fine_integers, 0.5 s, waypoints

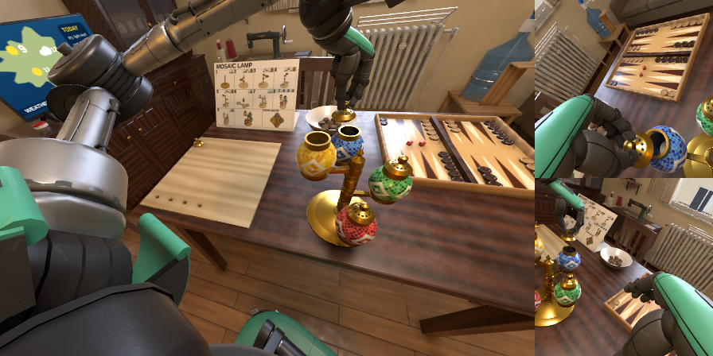R 512 -229 347, -10 37 -92, 73 66 19, 96, tips 15 -12 123, 21 106 124, 4 106 125, -13 107 122, -28 104 102. L 548 146 299, 0 0 -100, -95 32 0, 8, tips 15 -33 125, 24 -56 125, 6 -55 126, -10 -43 56, -22 -42 51. Base. Head 35 37. Camera 154 50 476, 52 46 -72, 57 -81 -11
51187,-22884,34654,-11259,-26355,-4507,9600,1498,-1197,12309,2109,10565,12424,397,10619,12530,-1252,10669,12162,-2813,10436,10222,54816,14579,29912,-18308,25527,8,784,1538,-3301,12476,2393,-5650,12495,598,-5520,12563,-1009,-4318,5608,-2194,-4224,5069,0,0,0,6195,6473

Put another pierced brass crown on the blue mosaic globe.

51187,-22807,34635,-11258,-26349,-4514,9600,1493,-1193,12310,2112,10562,12425,394,10616,12531,-1256,10666,12164,-2816,10434,10224,55329,12468,28022,-18319,25503,-71,0,1437,-4350,12126,2295,-5250,12395,595,-4721,12164,-1036,-4246,5641,-2156,-4228,5053,-6,-14,-8,6189,6469
